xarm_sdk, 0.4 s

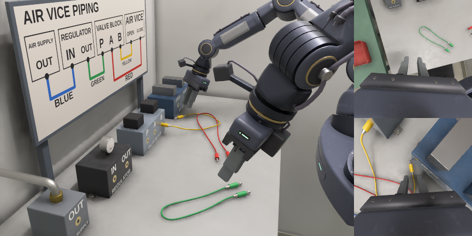R 642 -276 61, 29 21 -93, 71 -70 7, 24. L 370 393 219, 37 -12 -92, -31 -95 0, 23. Base. Camera 314 859 515, 28 -87 -40, -95 -31 1
right.set_servo_cartesian([642.4, -275.7, 60.5, 176.0, -20.7, 47.1])
right.set_gripper_position(182)
left.set_servo_cartesian([370.5, 392.8, 219.4, -179.8, -23.0, -18.2])
left.set_gripper_position(177)
base.move(0.0, 0.0, 0.0)

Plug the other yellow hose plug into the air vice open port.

right.set_servo_cartesian([654.2, -261.9, 29.0, 175.4, -20.8, 48.6])
right.set_gripper_position(144)
left.set_servo_cartesian([370.6, 392.7, 219.4, -179.8, -23.0, -18.2])
base.move(0.1, 0.0, 0.0)
